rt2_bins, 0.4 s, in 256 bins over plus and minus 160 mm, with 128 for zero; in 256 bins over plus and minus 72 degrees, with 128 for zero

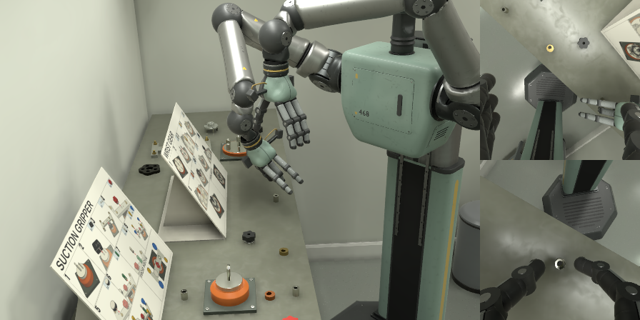R 321 -237 77, -44 11 -89, 11 99 7, 30, tips 0 -25 145, 23 103 129, 0 23 147, -23 103 129. L 483 -53 325, 0 0 -100, 0 -100 0, 126, tips 0 76 145, 23 -74 147, 0 -74 147, -23 -74 147. Base. Camera 1369 862 826, -58 -70 -41, -75 66 -5

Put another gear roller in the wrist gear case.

0 130 133 116 125 132 120 195 128 128 128 128 128 128 128 128 128 128 128 128 128 128 128 128 128 128 0 128 128 128 128 128 128 128 128 128 128 128 128 128 128 128
